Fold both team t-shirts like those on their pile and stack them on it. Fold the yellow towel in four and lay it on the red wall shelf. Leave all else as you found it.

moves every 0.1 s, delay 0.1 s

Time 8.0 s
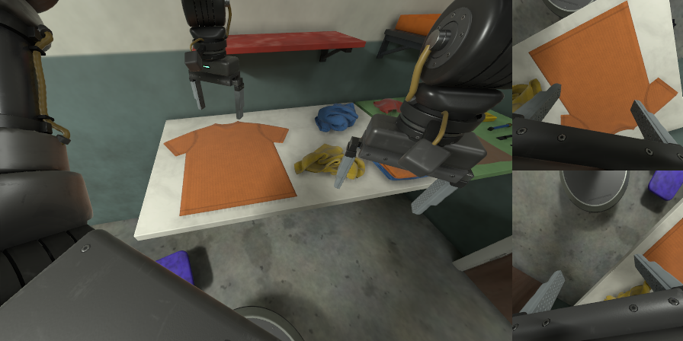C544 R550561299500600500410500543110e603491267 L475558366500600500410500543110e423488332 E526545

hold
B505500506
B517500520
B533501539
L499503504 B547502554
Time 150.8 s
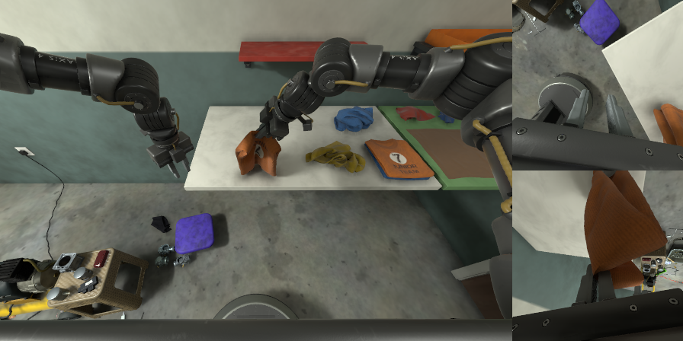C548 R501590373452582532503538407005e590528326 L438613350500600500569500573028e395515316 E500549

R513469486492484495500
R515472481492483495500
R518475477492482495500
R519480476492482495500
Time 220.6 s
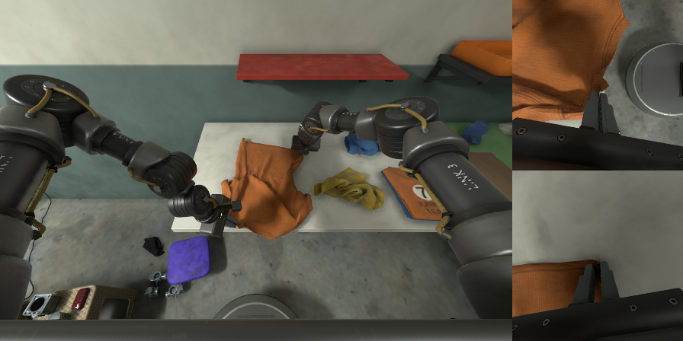C548 R551645410507588547599500486006e577555331 L481641318538591516481524405003e405543327 E500549

R497500501500500500495
R497500500
R497500500
hold
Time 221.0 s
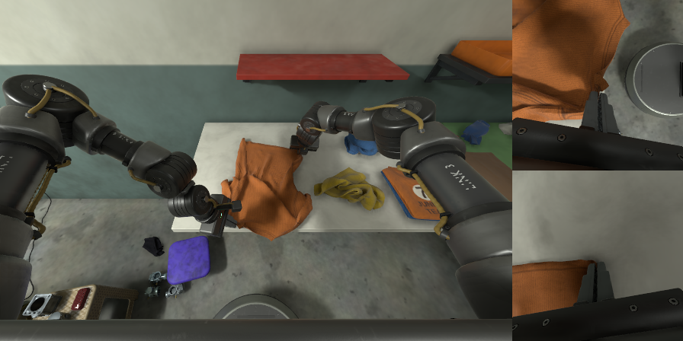C548 R550645410507588547599500485002e576555331 L481641318538591516481524405003e405543327 E500549

R500499501
R502496504
R503492509500499500500
R505491518501499500500
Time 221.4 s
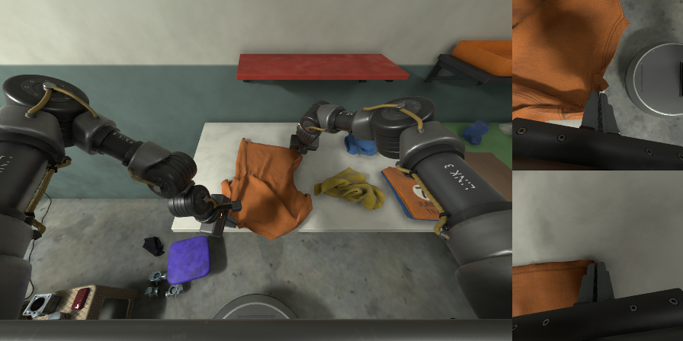C548 R550644411507588547599500486002e575555331 L481641318538591516481524405003e405543327 E500549

R506494525502498500500
R507498530503498500500
R506500531503498500500
R505501524503499499500
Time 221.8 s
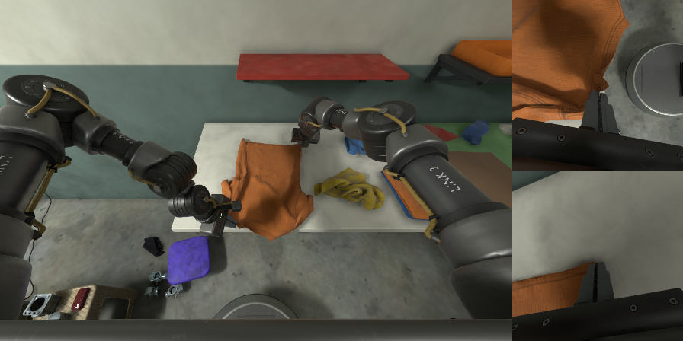C548 R552642419506587549599500488002e569558332 L481641318538591516481524405003e405543327 E500549

R503499517
R502499509502500499500
hold
R501500500501500500500
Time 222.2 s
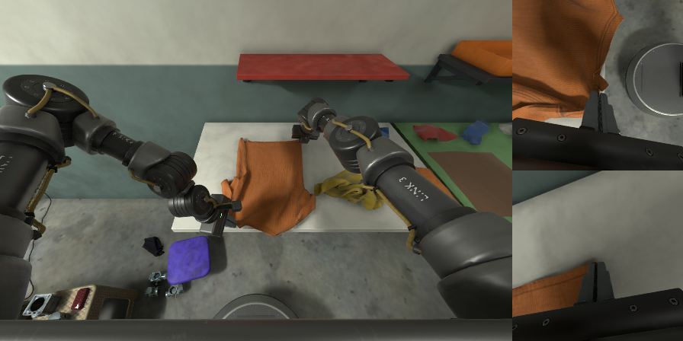C548 R554642427506586551599500489002e557566330 L481641318538591516481524405003e405543327 E500549

hold
hold
hold
hold
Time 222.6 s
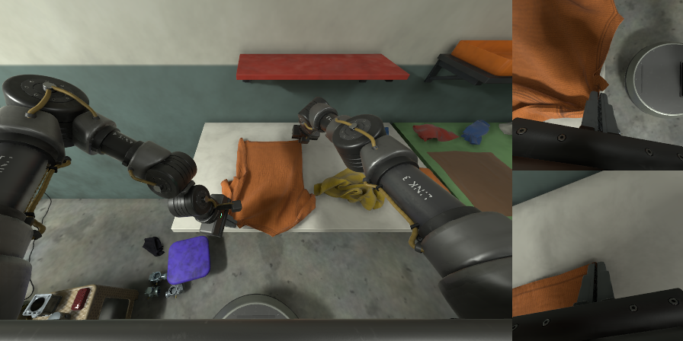C548 R554642426506585552599500489002e558565331 L481641318538591516481524405003e405543327 E500549

L500500496499500500515
L500499492498500500520
L500498489497499500500
L501494490496498499510
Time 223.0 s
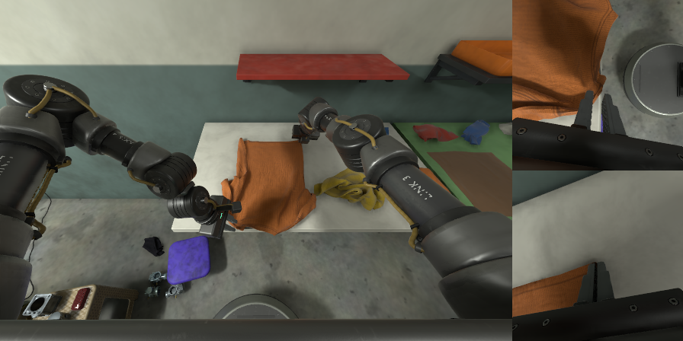C548 R554642426506585552599500489002e558565331 L481641316538591514481523404022e405544327 E500549

L503485495497494498500
L505474502499492497500
L508468505500491497500
L510468505499491497503
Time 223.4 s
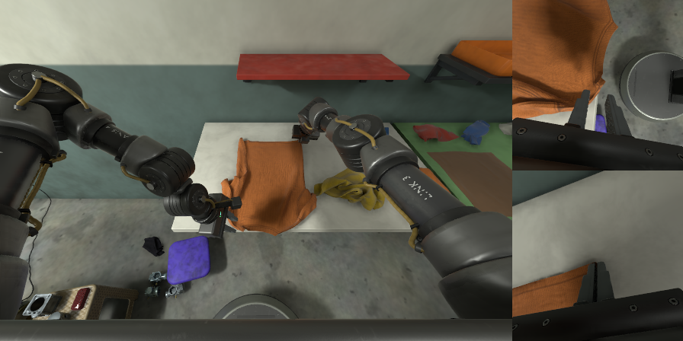C548 R554642426506585552599500489002e558565331 L482634315539591515490520403025e406539327 E500549

L513475506498489497500e515473499
Re501499500 L514483507498486497500e517479500
L516490508497485496500e521487501
L518494507496484496500e522491502
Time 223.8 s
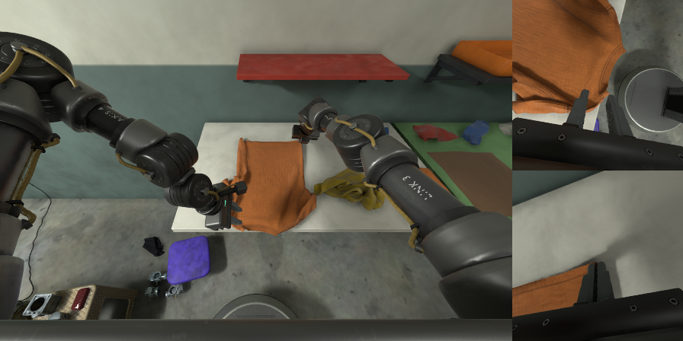C548 R554642426506585552599500489002e558565331 L487625317540589519506518402028e410529327 E500549

L522495508495484496500e525493503
L526494509495483496500
L529495510495483496500
L531497510495483496505
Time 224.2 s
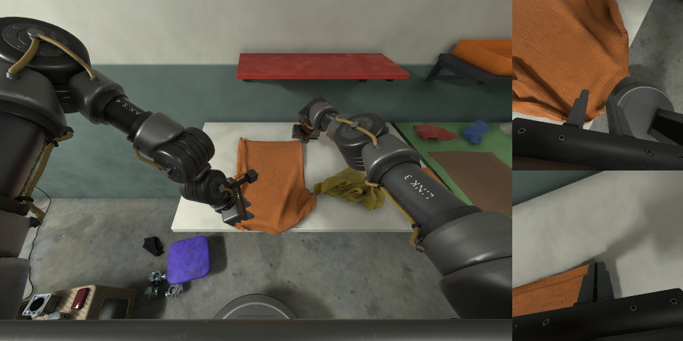C548 R554641426506585552599500489002e559564331 L496622321541589522529511405028e420525328 E500549

L533498511495484496500
L534499512496484496500
L528499510497487497497
L522499506497491497500
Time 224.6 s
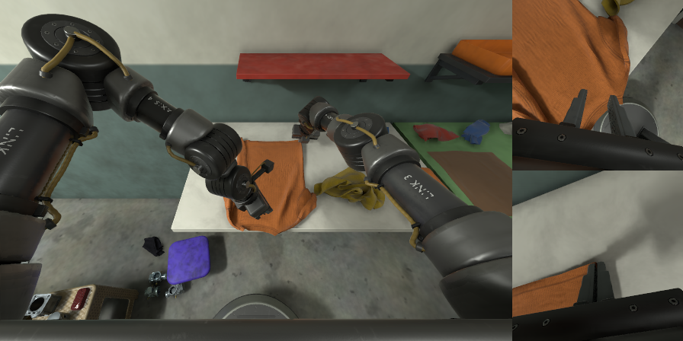C548 R554641426506585552599500489002e559564331 L509622325540588525549503413033e432525328 E500549

L511499503
L504500501500498499500
hold
hold
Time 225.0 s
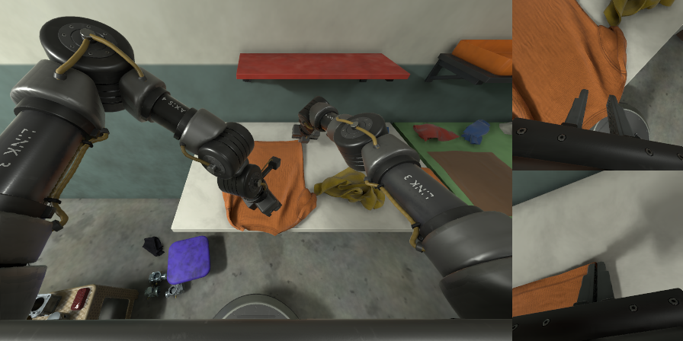C548 R554641426506585552599500489002e559564331 L513622326540588526554500416030e437525329 E500549

hold
hold
hold
hold
R500500499 B501500500
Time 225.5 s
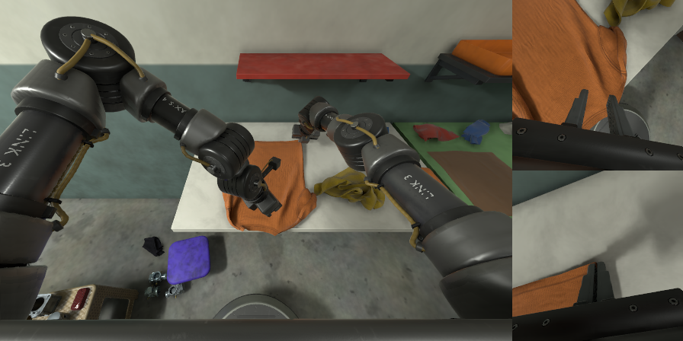C548 R554641426506585552599500489002e559564331 L513622326540588527555500416030e438525329 E500549

R500500496 B503500500
R500500493 B507500500
R500500490 B510500500
R500501488 L500500501 B512500500
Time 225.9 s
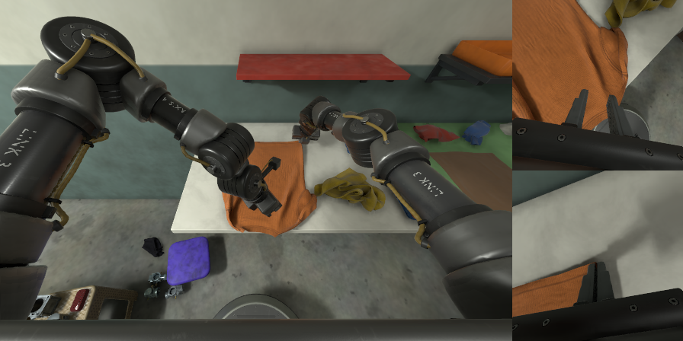C548 R554641425506585552599500489002e563562331 L513622326540588527555500416030e438525329 E500549

R500500487 B514500500
R500500486 B514500500
R500500487 B513500500
R500500489 B511500500
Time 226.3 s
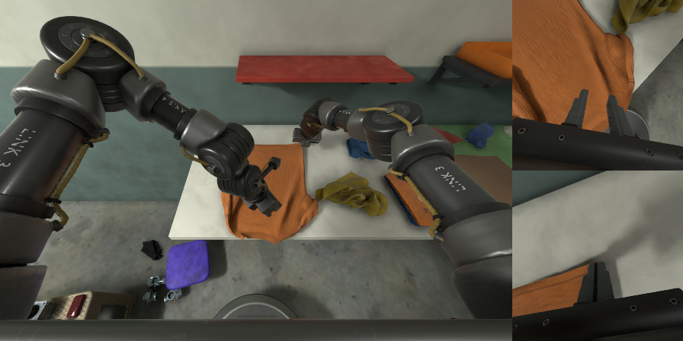C548 R554641419506585552599500489002e572557331 L513622326540588527555500416030e438525328 E500549

R500499491 B509500501
R500500494
hold
hold
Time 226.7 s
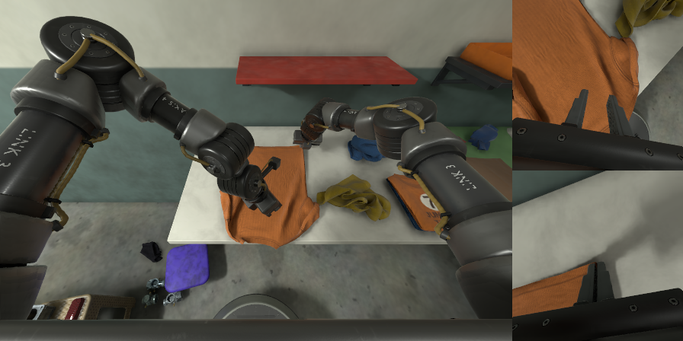C548 R554642416506585552599500489002e576555331 L513622326540588526555500416030e438525328 E500549

hold
hold
hold
L510503501500497500500
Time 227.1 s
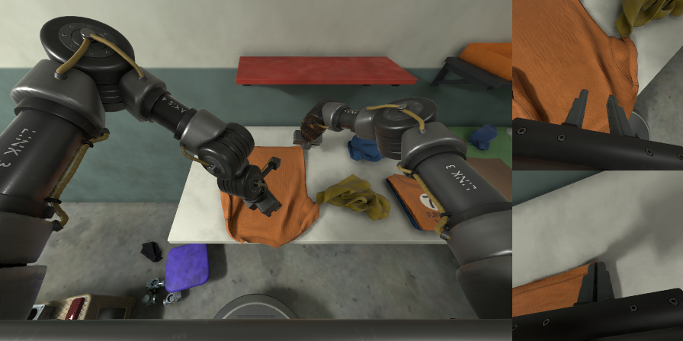C548 R554641417506585552599500489002e576556331 L513622326540588527555500416030e438525329 E500549

L521505501500493500500
L534509502500490500500
L542511502500487500500
L547513502500485500500
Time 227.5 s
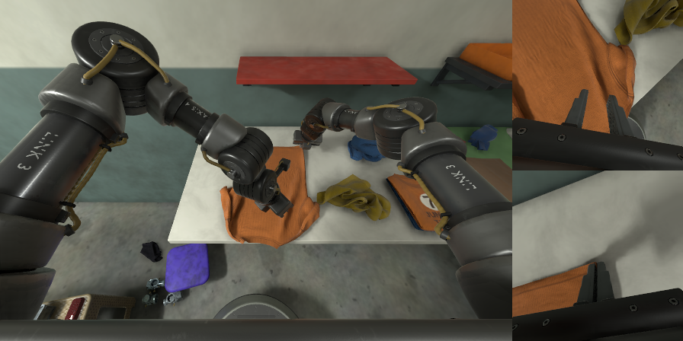C548 R554641417506585552599500489002e576556331 L522624327538588530562500422030e447527328 E500549

L547513502500485500500
L547513502500485500500e552526487
L545512502500486500500e542538489
L537509503500488500500e532540491
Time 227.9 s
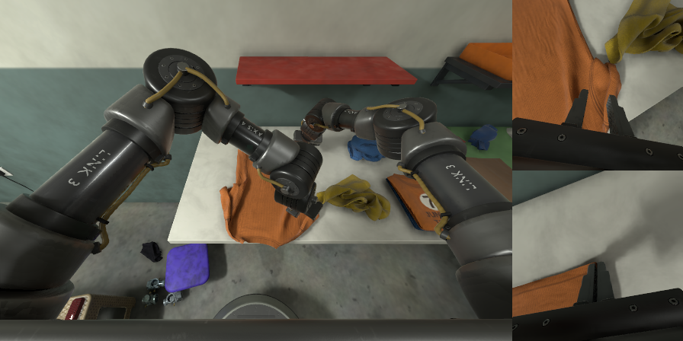C548 R554641417506585552599500489002e576556331 L540629328531588536577500436030e469533324 E500549

L526506504501491500500e522531492
L513502503501495500500e512519496
Le505509499
hold
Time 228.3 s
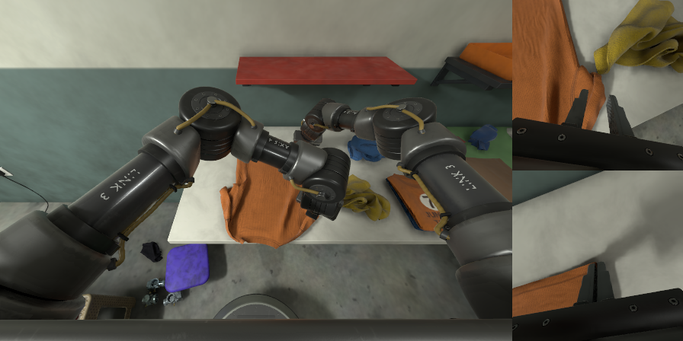C548 R554642416506585552599500489002e576556331 L549632329526588539583500444030e478546321 E500549

hold
hold
hold
L502505500501501499500
L504510500501502499500e500512501
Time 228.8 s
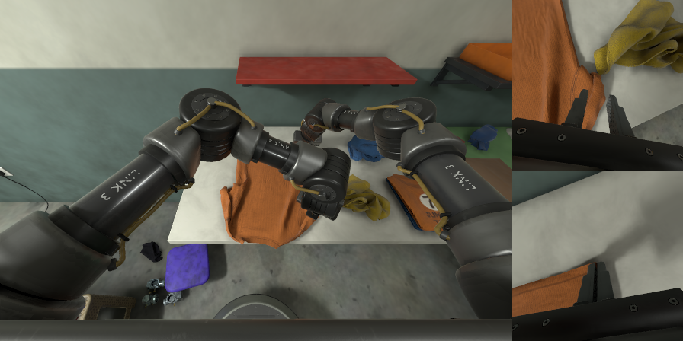C548 R554642417506585552599500489002e576556331 L549632329526588540583500444030e478546321 E500549

L505517500502503499500e500519500
L506520501502503499500e499523501
L506523501502504498500e496529500
L506522501502504498500e494529501
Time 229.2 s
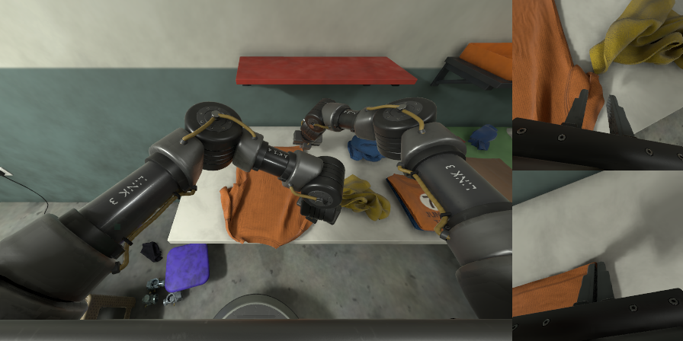C548 R554642416506585552599500489002e576556331 L551637329529587541581500442030e478552321 E500549

L504518501502503498500e494527500
L503512501502502499494e496518500
L501506501501501499500e496512500
L499504501500501500490
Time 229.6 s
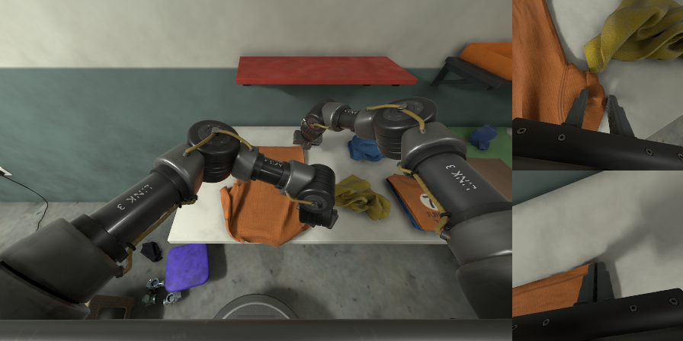C548 R554641417506585552599500489002e577556331 L553644330532585542579500438030e477562321 E500549

L498504502
L498504503499500500490
L497503503
L497503502499500500497
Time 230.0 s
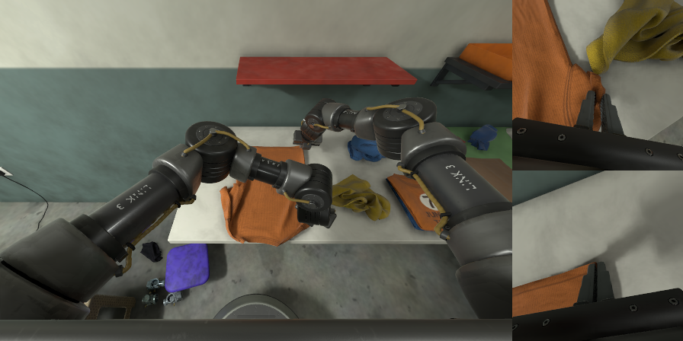C548 R554641417506585552599500489002e576556331 L552644331533585542578501438011e475563322 E500549

L497503502
L497503503
L496503503500500500495
hold
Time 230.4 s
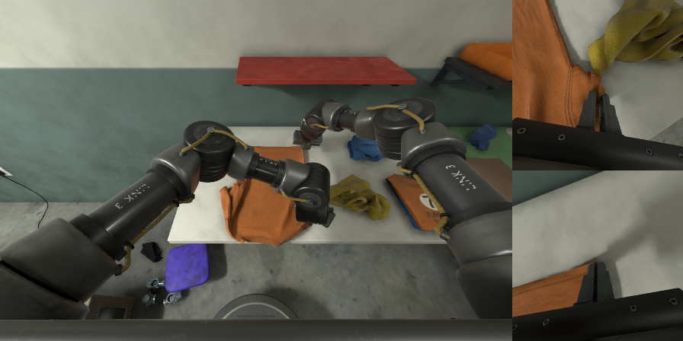C548 R554641417506585552599500489002e576556331 L551644331533585542578500438004e474563322 E500549

hold
hold
R499496500 L499497500499499499500
R498492501501500500500 L498489499499498496500
R496487502502500500500 L496479497499497493500
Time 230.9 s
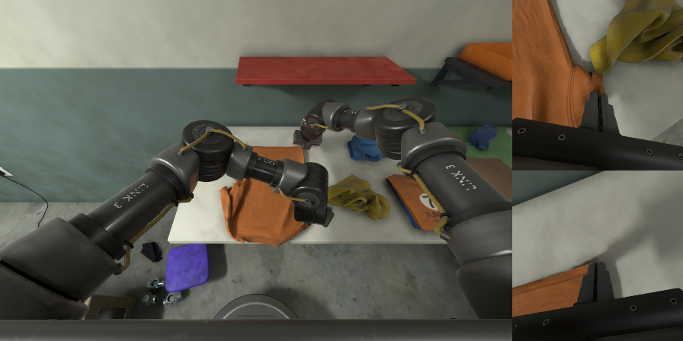C548 R554641417506585552599500489002e576555331 L551643331534584542578500438004e473563323 E500549

R494484502503500500500 L494471494499496491500
R492483501503500500500 L493468494499496489500
R491484501503500499500 L491469495499495488500
R489487502502500498500 L486474497497492489500
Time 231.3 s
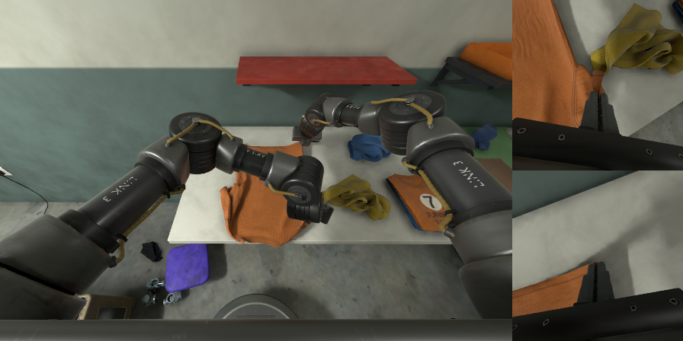C548 R552636417506583555599500489002e577552331 L549634330541581543581490442004e467559326 E500549

R486489502502500497500 L481476499495489490500
R485491501501500497500 L476479499494489491500
R484492501501500497500 L474480499495489492500
R484493502501500496500 L473484499495489493500
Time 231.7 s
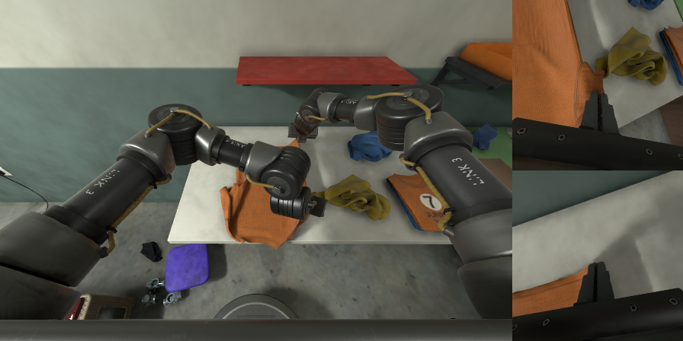C548 R547631417508582557599497489002e573549332 L542624329547577544585475453004e458556329 E500549

R483495502502500496500 L472488500495489493500e479483505
R483496503502500496500 L469493500493489493500e475478505
R482497503502500497500 L466497499492489494500e473483505
R481500503501500497500 L466502500491489495500e470495504
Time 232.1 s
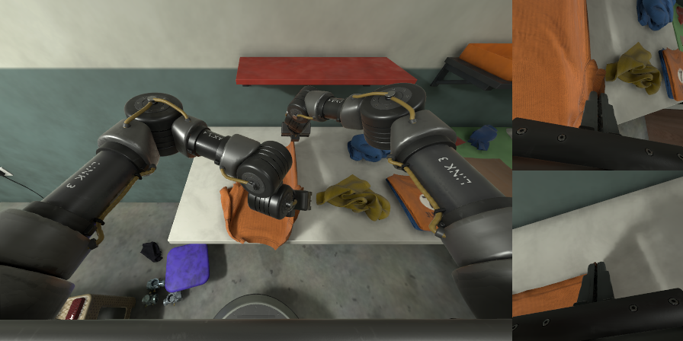C548 R541629418513580558599493489002e565549332 L531619329548575546587464468004e449551331 E500549

R481502503501500496500 L467505502491490496500
R482505503501500496500 L469509503490490497500
R483508503502500496500 L470513503489490497500
R485509503502500497500 L473515503489490498500
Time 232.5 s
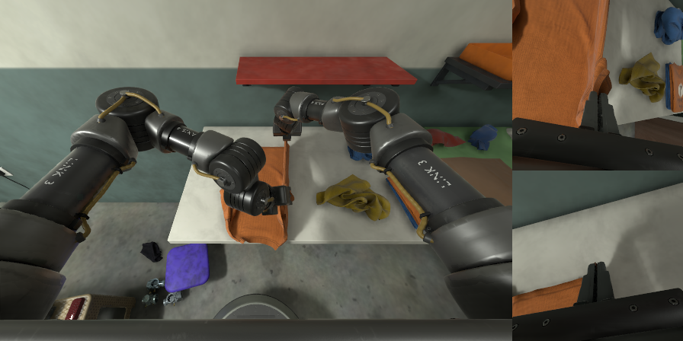C548 R533630420516579559599489489002e555552332 L518620329546577543588456485003e436551332 E500549

R486510502502499497500 L474518502489490498500
R487511501501499497500 L475521501489492499500
R489511501501500496500 L477523501490494499500
R491514500 L480526502491495499500
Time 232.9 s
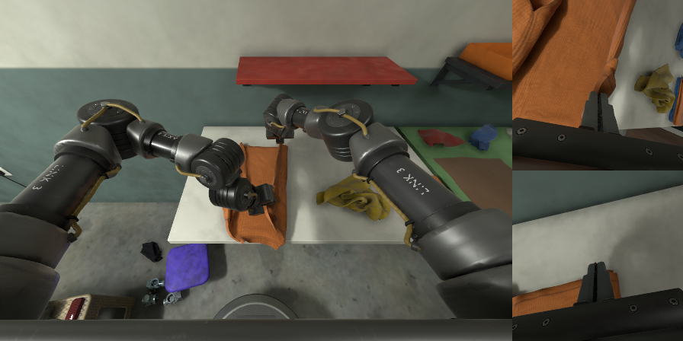C548 R528633420519577561598485489002e546557330 L508627330543582537588452504003e424557331 E500549

R492514500500500497500 L483527502492496499500
R496512500 L488524501494497500500
R497508499500500498500 L493518500495498500500
R500503500 L497510499
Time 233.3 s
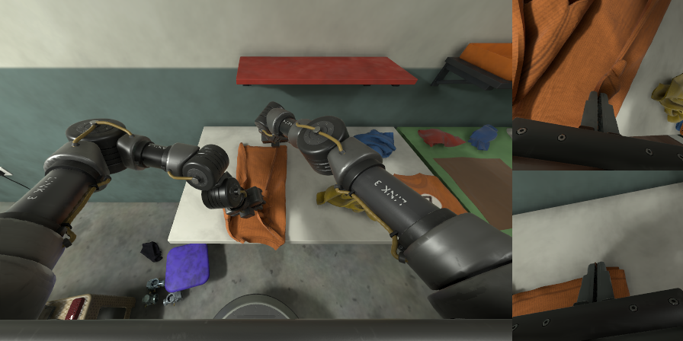C548 R525639420522577560598481489002e536565327 L501637331542585531587452514003e414566328 E500549

hold
hold
hold
L498498499499498500500
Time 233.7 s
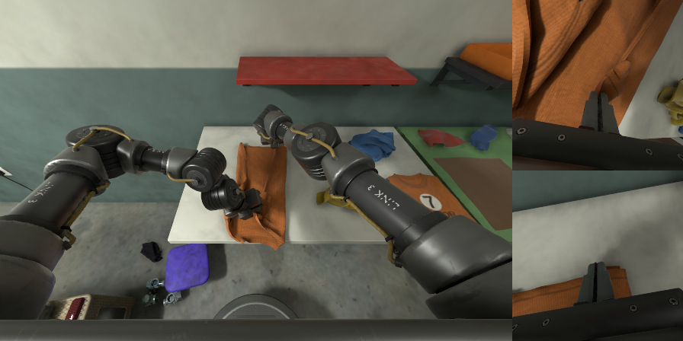C548 R525640420523576561597480489002e534567326 L500640331542586529587453516003e413568328 E500549

L495497499498495500500
L491497500496493500500
L489499500495492500500
L489500501494491500500
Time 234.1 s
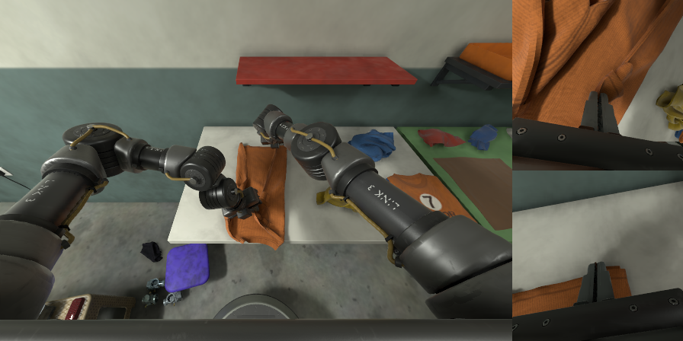C548 R525639420523576561597480489002e534567326 L498639331540587529585453523003e412567328 E500549

L489501501494490500500
L489502501494490501500
L490503501495491501500
L492504501496492500500e498497500
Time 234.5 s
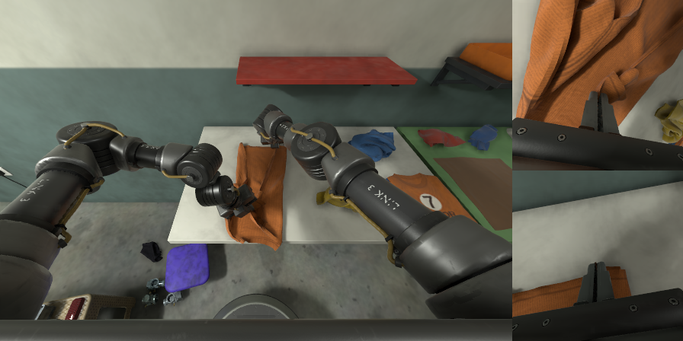C548 R525639420523576561597480489002e534567326 L494640332536589527581456537003e410566328 E500549

R500500500501500500515 L493504501497494500515
R499500500501500500505 L495502501498497500504
R498500501500500501509 L497501501499499500509
R496501500500500502500 L497500501500500500500
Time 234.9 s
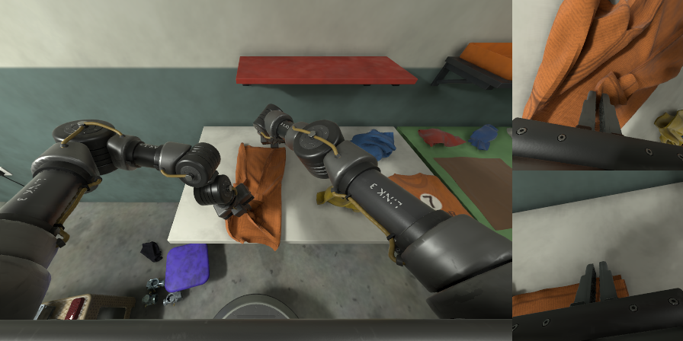C548 R524639420522576561597480488004e535566326 L491640332534590526579457544007e409565327 E500549

R494501500500500502514 L496499500500500500514
R494500500500500502500 L496498501
R494500500500500503505 L496498501501500500506
R495498499499500504500 L495496502502502502500
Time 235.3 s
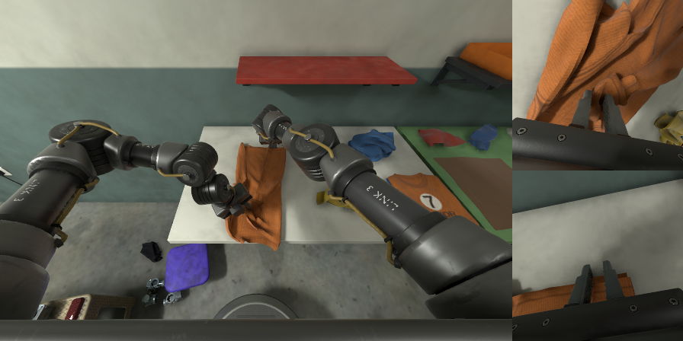C548 R522640421521577561598483489018e533567325 L490640332534590526579457544019e408565327 E500549

R495494498499499506500 L495492503503503504500
R495483495498499508500e536478514 L495484504504505505500
R497473491498499508504e543470515 L495477503505506506500
R497466489498499508500 L495473503505506506500
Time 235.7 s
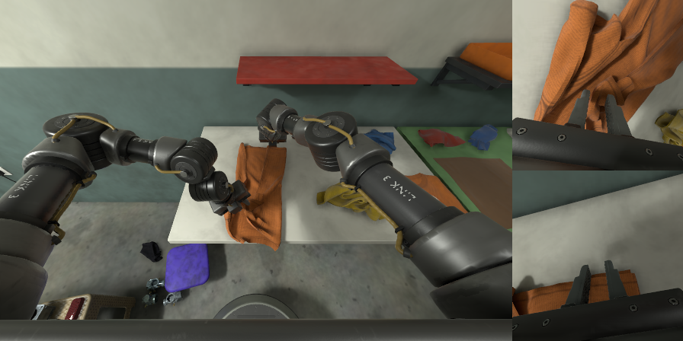C548 R520636419514579560599491489027e541562328 L488636334531590529583459539025e408561328 E500549

R496467487498499507500 L495472503505505505503
R498473490498499505500 L495476504504503504500e506471502
R499482493499499503500 L497482502502502503500e506474502
R500491497499500502500 Le505482501
